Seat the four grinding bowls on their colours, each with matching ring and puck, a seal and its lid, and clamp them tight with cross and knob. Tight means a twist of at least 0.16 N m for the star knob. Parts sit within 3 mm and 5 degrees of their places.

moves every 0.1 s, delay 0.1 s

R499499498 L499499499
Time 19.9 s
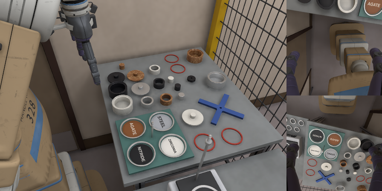C544 R462588379501600499455501589126t500426646i500574647e462523323 L443603427499600499546500411126t500575646i500426647e402532461

R499497498 L499497499
R499493498e500495501 L499493498e501495499
R499488499e501489501 L499488498e501489499
R499483499e501483501 L499482498e501483499
R500478498e499480501 L499478499e501480499
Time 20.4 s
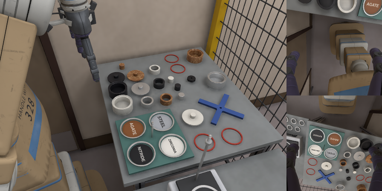C544 R462584379501600499455501589126t500426646i500574647e461521323 L443600427499600499546500411126t500575646i500426647e402530461

R500473498e496477501 L499473499e500477497
R499472499e494477501 L499472498e499476497
R499474499e495478502 L500474498e500477497
R499476498e498478501 L500476498e501478498
R499478498e500479501 L500477499e501479499
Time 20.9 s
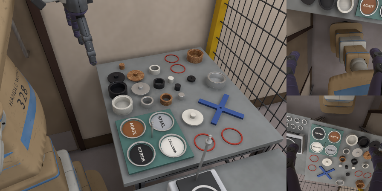C544 R462571379501600499455501589126t500426646i500574647e459509324 L443586427499600499546500411126t500575646i500426647e401518460

R499480498e501480501 L499479499e501480500
R499479499e500480501 L499478498e501479500
R499477499e500479501 L499477498e501479499
R499475498e499478501 L499475498e501477499
R499477498e500479501 L499477499e501478499
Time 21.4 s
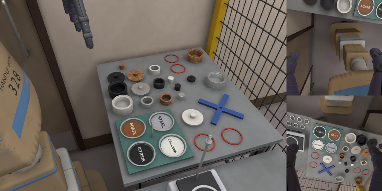C544 R462560379501600499455501589126t500426646i500574647e459497324 L443575427499600499546500411126t500575646i500426647e401507460

R500478498e500479501 L499477499e501479499
R500478498e500480501 L500478498e501479499
R499479498e501480501 L500478498e501479499
R499478499e500480501 L499478498e501479500
R499478499e501479501 L499477498e501479500
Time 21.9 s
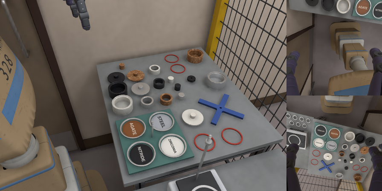C544 R462549379501600499455501589126t500426646i500574647e458486324 L443564427499600499546500411126t500575646i500426647e401495460

R499479498e502480501 L499479499e502480500
R499478498e501479500 L499478499e501479500
R500479498e503479500 L499479498e502480501
R499484498e506482500 L499484498e503482502
R499490498 L499490498
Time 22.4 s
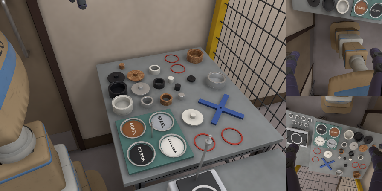C544 R463538379501600499455501589126t500426646i500574647e459475324 L443553427499600499546500411126t500575646i500426647e401484460

L499495499
hold
R499498498
L499498498
hold
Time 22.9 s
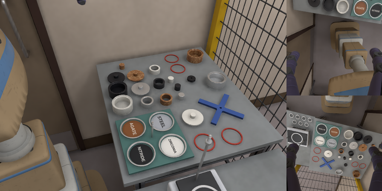C544 R463537379501600499455501589126t500426646i500574647e460472323 L443552427499600499546500411126t500575646i500426647e401481460

hold
B500501496
B501503488
B502505480
B502507473
B503509465
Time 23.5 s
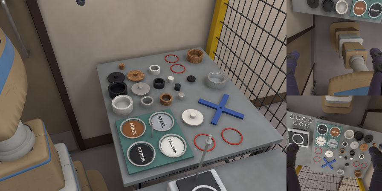C544 R463537378501600499458501591126t500426646i500574647e458472323 L445552427499600499543500410126t500575646i500426647e404481461

B504511458
B504513451
B505515444
B506516438
B506517432
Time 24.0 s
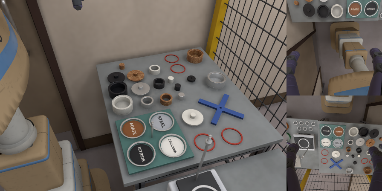C544 R465537373501600499473501596126t500426646i500574647e452472320 L455552424499600500528500404126t500575646i500426647e420481465

B506518428
B507520424
B508521419
B508521418
B508522415
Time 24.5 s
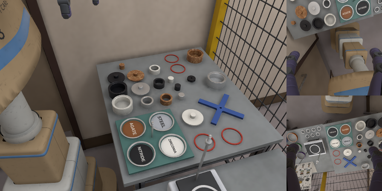C544 R467536365500600499499501600126t500426646i500574647e440472317 L471552417499600500502500400126t500575646i500426647e448481465

B508523413
B508522413
B508522412
B508522415
B508522415
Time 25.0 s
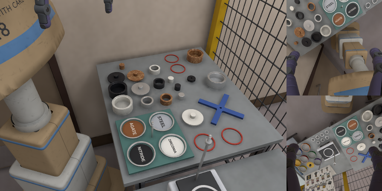C544 R467537355500600499530501595126t500426646i500574647e426472317 L486552404499600500471500404126t500575646i500426647e479481456

B508521419
B508520421
B507520424
B506518430
B506517434
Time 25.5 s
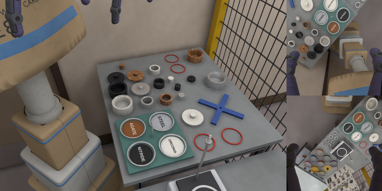C544 R463537346500600499557501582126t500426646i500574647e413472322 L496552387499600501444500417126t500575646i500426647e504481439

B506516439
B505514445
B504512452
B503510460
B503509467
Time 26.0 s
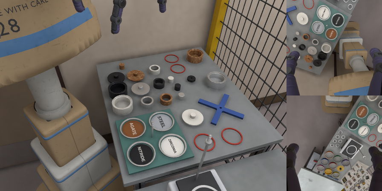C544 R459537341500600499573501568126t500426646i500574647e405472327 L500552373499600501428500431126t500575646i500426647e519481423

B502507475
B502505483
B501503490
hold
hold
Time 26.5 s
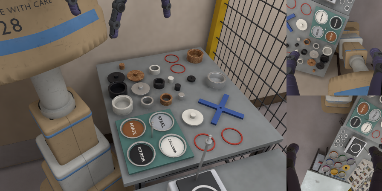C544 R458536339499600499578501562126t500426646i500574647e402472330 L501552368499600501422500437126t500575646i500426647e524481416

hold
L500502501500499500500t500495500i500505500
L502506502500497500500e502501502
L503511503500495500500t500495500i500505500e502500504
L503514503500493500500t500496500i500504500e503501504
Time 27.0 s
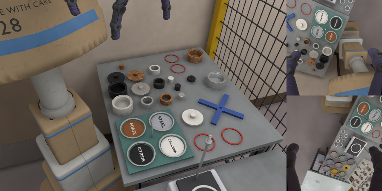C544 R457537339500600499578501562126t500426646i500574647e402472330 L501553368499600501423500436124t500571646i500430647e525482416

L504519504500491500500t500496500i500504500e505503504
L505524505500489500500t500498501i500505501e506505504
L507528505499487499500t500487503i500523503e509508502
L509531506499486499500t500496501i500508501
L512536507500484500500t500486502i500522502
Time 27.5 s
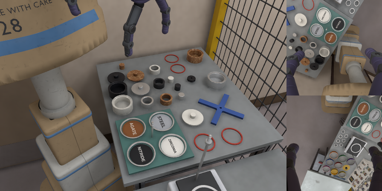C544 R457537339499600499578501562126t500426646i500574647e402472330 L504565370499600501436500423109t500564647i500439648e527483418

L513539507500482500500t500507498i500488498
L513541508499481500500t500507498
L512541509499481500500e516524498
L512541509500481500500i500492498
L512542509500481499500
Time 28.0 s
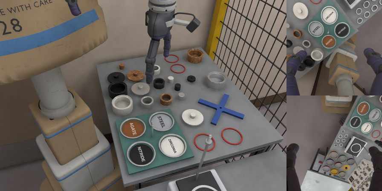C544 R458537339499600499578501562126t500426646i500574647e402472330 L511586373499600501463500407110t500565647i500438648e537495417

L511541510499482499500
L511541511499482499500
L510539511499482499500
L508538511500481499500
L506537511500481500500
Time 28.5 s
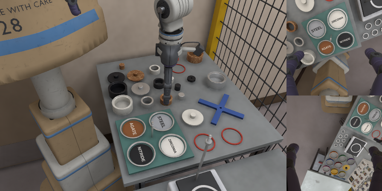C544 R458536339500600499578501562126t500426646i500574647e402472330 L518608378499600500496500400114t500566646i500435647e544510416

L504536512499481500500
L502536515499481499500e509536509
L500534517500481499500
L498533520500481500500
L495530521499482500500
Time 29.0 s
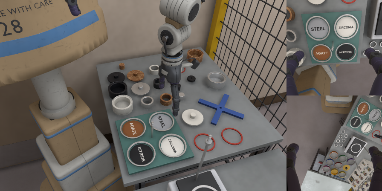C544 R457537339499600499578501562126t500426646i500574647e402473331 L521628385499600500530501405114t500566646i500435647e548527419

L492529523499482499500e504531516
L488526526500481499500
L484524531500481500500
L480521534500481500500
L478519536500481500500e498525522
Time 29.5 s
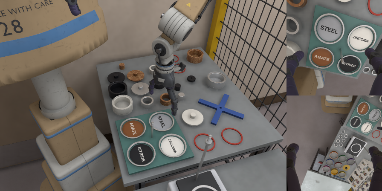C544 R457536339499600499578501562126t500426646i500574647e402473331 L517644397499600500561500420114t500566646i500435647e550541426

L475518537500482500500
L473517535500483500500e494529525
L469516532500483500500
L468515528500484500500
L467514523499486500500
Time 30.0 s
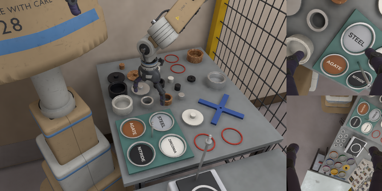C544 R457536339499600499578501562126t500426646i500574647e402472330 L505654415499600500583501444114t500566646i500435647e548556437

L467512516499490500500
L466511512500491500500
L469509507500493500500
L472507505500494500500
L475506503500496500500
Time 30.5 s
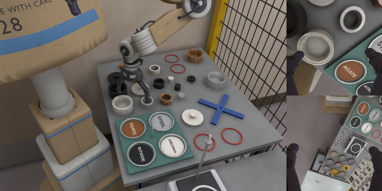C544 R457536339499600499578501562126t500426646i500574647e402472330 L488661423500600499592500461114t500566646i500435647e541570434

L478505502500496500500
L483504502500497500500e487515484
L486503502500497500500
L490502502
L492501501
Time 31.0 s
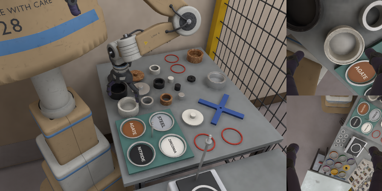C544 R457537339499600499578501562126t500426646i500574647e402472330 L479664424499600499595500468114t500566646i500435647e534579426

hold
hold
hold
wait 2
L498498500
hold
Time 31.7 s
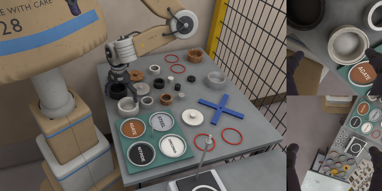C544 R457537339499600499578501562126t500426646i500574647e402472331 L477665425499600499595500468114t500566646i500435647e533581425

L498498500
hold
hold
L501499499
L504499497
